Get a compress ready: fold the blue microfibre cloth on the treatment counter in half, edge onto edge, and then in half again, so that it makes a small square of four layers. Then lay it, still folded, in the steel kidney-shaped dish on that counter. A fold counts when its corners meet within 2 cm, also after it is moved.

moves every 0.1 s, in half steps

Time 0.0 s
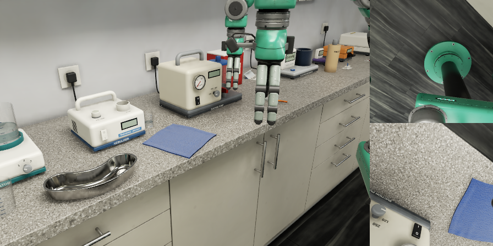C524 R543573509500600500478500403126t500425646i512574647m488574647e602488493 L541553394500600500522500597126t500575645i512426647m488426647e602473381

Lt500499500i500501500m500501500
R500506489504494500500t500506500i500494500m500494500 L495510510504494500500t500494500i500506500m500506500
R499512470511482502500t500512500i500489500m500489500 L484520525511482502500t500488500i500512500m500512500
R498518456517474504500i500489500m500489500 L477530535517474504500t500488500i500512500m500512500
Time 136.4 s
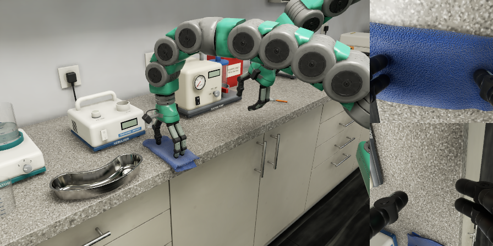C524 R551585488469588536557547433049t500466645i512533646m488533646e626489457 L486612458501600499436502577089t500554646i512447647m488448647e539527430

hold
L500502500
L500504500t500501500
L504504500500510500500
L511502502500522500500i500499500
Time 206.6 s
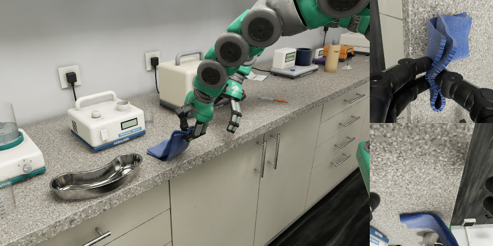C524 R527604484462586467565499424110t500436645i512563647m488563646e610518521 L501593442469588537443452567000t500508646i512494647m488495648e568499388

L524504463503500503500
L525500465504500505500
L523500465504500505500
L523502470503500503500
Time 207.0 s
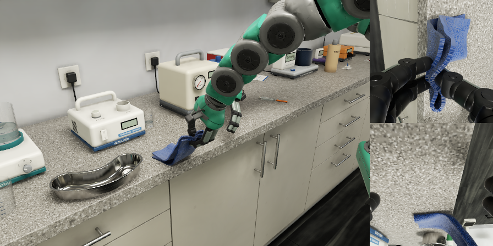C524 R527604484462586467565499424110t500436645i512563647m488563646e610518521 L506594434466585539445448565000t500508646i512494647m488495648e573498379

L512502482503500501500
hold
L500500500
hold
hold
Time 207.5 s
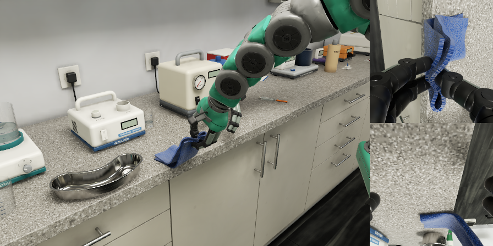C524 R527604484462586467565499424110t500436645i512563647m488563646e610518521 L508594433465585540445447565000t500508646i512494647m488495648e575498376

L503500492502498499500
L505500485501496497500
L491500499493494494500
L476498520487496488500
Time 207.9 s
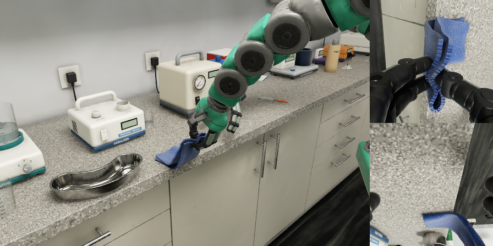C524 R527604484462586467565500424110t500436645i512563647m488563646e610518521 L507594432467587537442450564000t500508646i512494647m488495648e575498377

L468500534483496485500
L464502535484496487500
L466508535484496487500
L469516531486496486500
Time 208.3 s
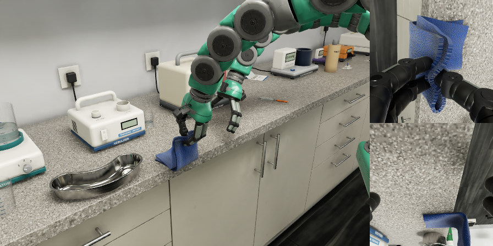C524 R527604484462586467565500424110t500436645i512563647m488563646e610518521 L500595439476594526435465568000t500508646i512494648m488495648e566498393

L468516529487496490500
L470522529487496490500
L472522528489496489500
L474524527490496491500
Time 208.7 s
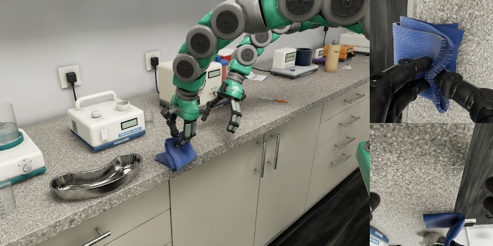C524 R527604484462586467565500424110t500436645i512563647m488563646e610518521 L494599445483597517431476568000t500508646i512494648m488494648e558504406

L478524521491498493500
L479522519493500494500t500475486
L482524515493500494500
L486524514494500496500
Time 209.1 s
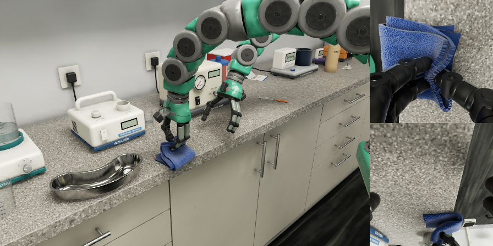C524 R527604484462586467565500424110t500436645i512563647m488563646e610518521 L490604448488599512430483569000t500508646i512493648m488494648e551510413

L489514511497500499500
hold
hold
hold
L498500501
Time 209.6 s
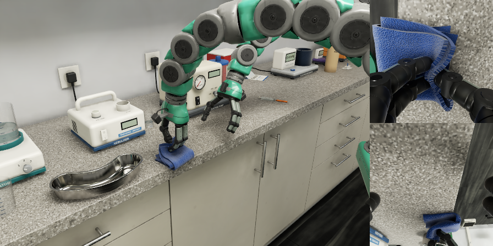C524 R527604484462586467565499424110t500436645i512563647m488563646e610518521 L489606449489599511430484569000t500508646i512493648m488494648e549512415

L496502501
L494504502
L495504504
hold
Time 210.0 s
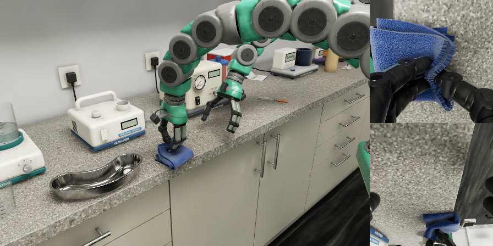C524 R527604484462586467565499424110t500436645i512563647m488563646e610518521 L488606450488599511430484569000t500508646i512493648m488494648e548513416

hold
hold
L498500501t500479488i500516491m500517490
L497500503499500498500t500498496i500498497m500499497
L496500506t500521500i500483499m500480499
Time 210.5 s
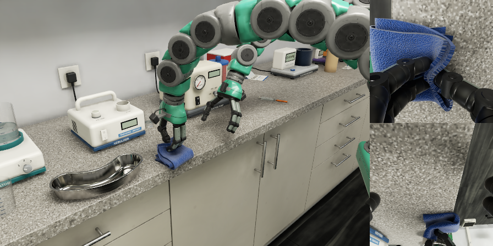C524 R527604484462586467565500424110t500436645i512563647m488563646e610518521 L488606450489599511430485569000t500508645i512492646m488493647e548513416

L496500506t500524500i500477499m500473499
L493498505t500529501i500474501m500473500
L493498505t500517500i500481500m500482499
L494498507t500508500i500490500m500492500
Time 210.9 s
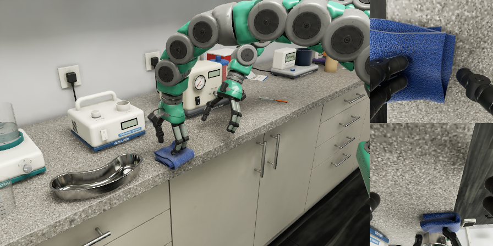C524 R527604484462586467565499424110t500436645i512563647m488563646e610518521 L487606451490599511430485569054t500537645i512466647m488465646e547514417

L494496507m500497500
L492494507
L492490507
L494486507
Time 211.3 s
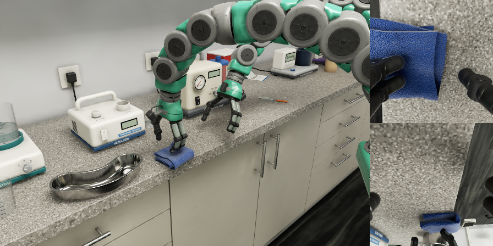C524 R527604484462586467565500424110t500436645i512563647m488563646e610518521 L485604453489599511430485569057t500538645i512464647m488464647e546514418

L495482504
L497476503
L500472500501500502500
L510472487510500509500
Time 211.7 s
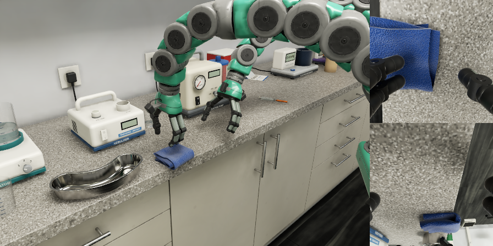C524 R527604484462586467565499424110t500436645i512563647m488563646e610518521 L485599453488599512430483569057t500538645i512464647m488464647e547513418

L521474472518500519500
L533480464524500523500
L537488462525500525500
L539500457525500525500
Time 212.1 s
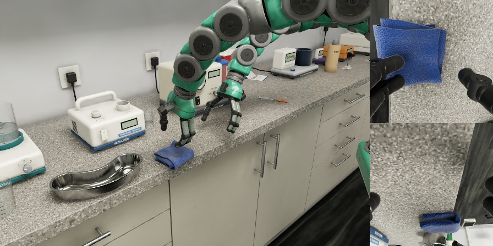C524 R527604484462586467565499424110t500436645i512563647m488563646e610518521 L491596446472592528435460564057t500538645i512464647m488464647e559503403

L540508454525502525500
L541516456526502524500
L542522454527502526500
L534528461527502526500
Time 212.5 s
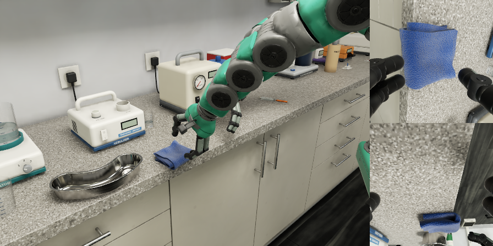C524 R527604484462586467565499424110t500436645i512563647m488563646e610518521 L499599437456578545445437555057t500537645i512464647m488464647e568503381

L526536473526502524500
L515540483525502525500
L509544490525504525500
L505534496520502518500
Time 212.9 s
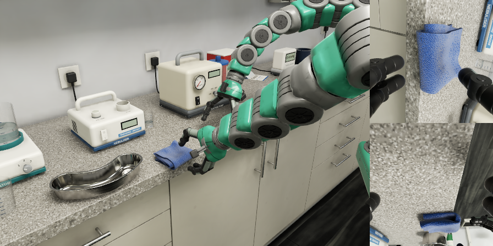C524 R527604484462586467565499424110t500436645i512563647m488563646e610518521 L502607435445560558459420543057t500537645i512464647m488464647e567520359

hold
hold
hold
L500502500500500500500t500499500i500501500m500501500e499498503
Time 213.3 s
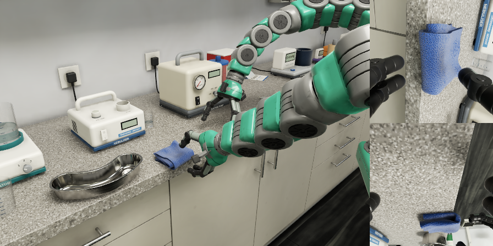C524 R527604484462586467565499424110t500436645i512563647m488563646e610518521 L502608435444558559460418542057t500537645i512464647m488464647e567525354

L497510503504500505500t500495500i500505500m500505500e494516496
L493516505507498508500e488538485
L492520507510498509500t500495500i500505500m500505500e483552479
L494520511511500511500t500495500i500505500m500505500
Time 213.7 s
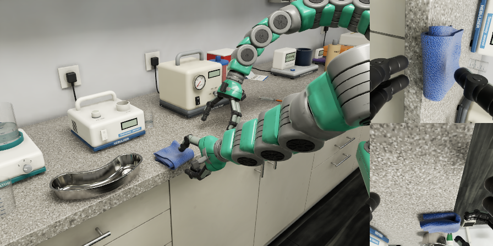C524 R527604484462586467565500424110t500436645i512563647m488563646e610518521 L501611436440551562464414537047t500533646i512469647m488469647e564532352

L492516512511498511500t500495500i500505500m500505500
L494514511511496511500t500495500i500505500m500505500
L495516508511498511500t500495500i500505500m500505500
L493512505510498509500t500495500i500505500m500505500
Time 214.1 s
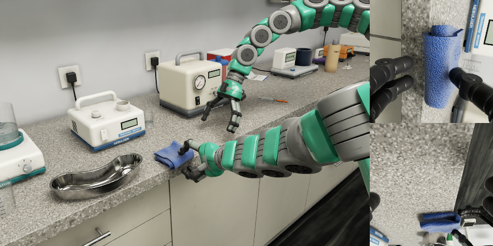C524 R527604484462586467565500424110t500436645i512563647m488563646e610518521 L499614438436542564471409529035t500527646i512474647m488474647e562544348

L494508502507498508500t500495500i500505500m500505500
L496506501505500507500t500495500i500505500m500505500e494520496
L498506501t500495500i500505500m500505500e493504503
L499506503t500495500i500505500m500505500e495496508
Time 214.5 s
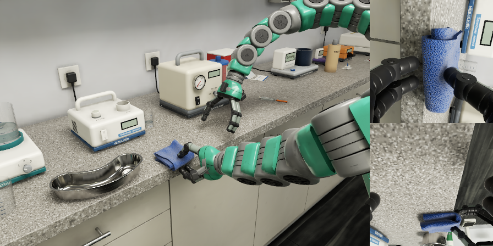C524 R527604484462586467565500424110t500436645i512563647m488563646e610518521 L498615439434537565474407527024t500521646i512480647m488480647e560549346

Lt500495500i500505500m500505500e497496508
L499502503t500495500i500505500m500505500
L499498503t500495500i500505500m500505500
L499496503t500494500i500505500m500505500
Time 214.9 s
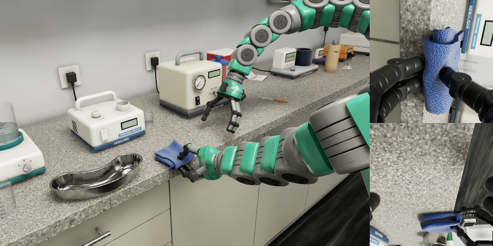C524 R527604484462586467565499424110t500436645i512563647m488563646e610518521 L498615439434537565474407527014t500516646i512485647m488485647e560548347

L499494503t500494500i500505500m500505500
L498494501t500494500i500506500m500506500
L500494500t500493499i500506500m500506500
L500496500t500492498i500507499m500506499
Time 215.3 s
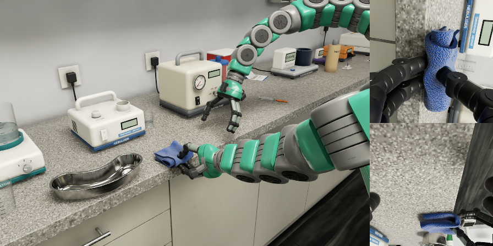C524 R527604484462586467565499424110t500436645i512563647m488563646e610518521 L498614439434538565474407527008t500513647i512489648m488488648e560547348

Lt500497498i500507499m500508499
Li500508499
Li500503499m500509499
Lm500510498
Lt500496499m500510498
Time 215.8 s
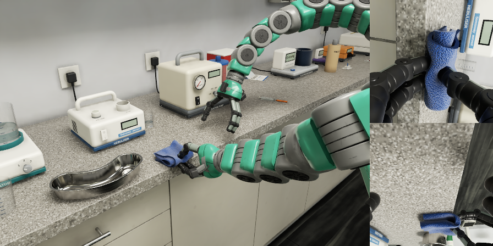C524 R527604484462586467565499424110t500436645i512563647m488563646e610518521 L498614439435538565473407527008t500515647i512490648m488490649e560547347

L498498501t500492497i500507497m500509496
L498494501t500483492i500514494m500516492
L498494501t500475487i500520491m500521489
L500494500t500474486i500521490m500521489
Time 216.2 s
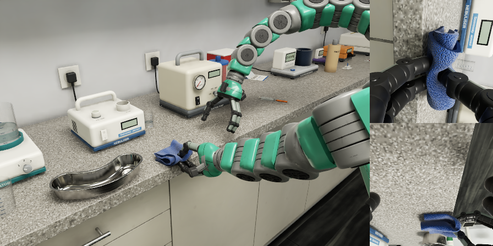C524 R527604484462586467565499424110t500436645i512563647m488563646e610518521 L498613439434538565474407527004t500514646i512493647m488493648e560546348

hold
hold
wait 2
L498484501489500489500
L495468504479500478500
